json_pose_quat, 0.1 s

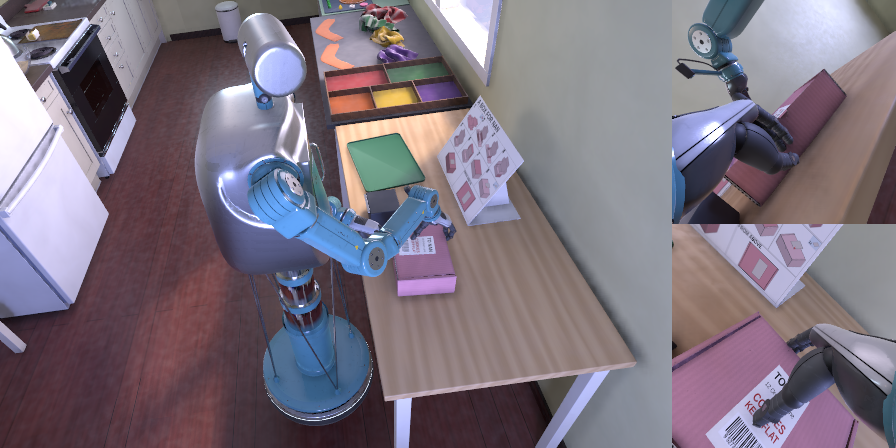R 456 15 91, -28 10 -96, 96 13 -27, 96, tips 15 -12 123, 21 110 123, 4 107 125. L 302 40 41, 45 -28 -85, -71 45 -53, 14, tips 15 -32 125, 21 -62 125, 5 -59 124. Base. Camera 133 -968 1166, 2 72 -70, 99 -11 -9
{"right": {"position": [0.456, 0.015, 0.091], "rotation": [0.138, -0.659, -0.737, 0.057], "gripper": 0.096, "thumb": [0.015, -0.012, 0.123], "index": [0.021, 0.110, 0.123], "middle": [0.004, 0.107, 0.125]}, "left": {"position": [0.302, 0.040, 0.041], "rotation": [0.136, -0.464, 0.841, -0.242], "gripper": 0.014, "thumb": [0.015, -0.032, 0.125], "index": [0.021, -0.062, 0.125], "middle": [0.005, -0.059, 0.124]}, "base": [0.000, 0.000, 0.000]}

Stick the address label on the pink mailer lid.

{"right": {"position": [0.457, 0.015, 0.090], "rotation": [0.142, -0.656, -0.739, 0.061], "index": [0.021, 0.101, 0.125], "middle": [0.004, 0.105, 0.125]}, "left": {"position": [0.302, 0.040, 0.042], "rotation": [0.136, -0.465, 0.841, -0.241], "gripper": 0.018, "thumb": [0.015, -0.032, 0.124], "index": [0.021, -0.062, 0.126], "middle": [0.004, -0.067, 0.127]}}
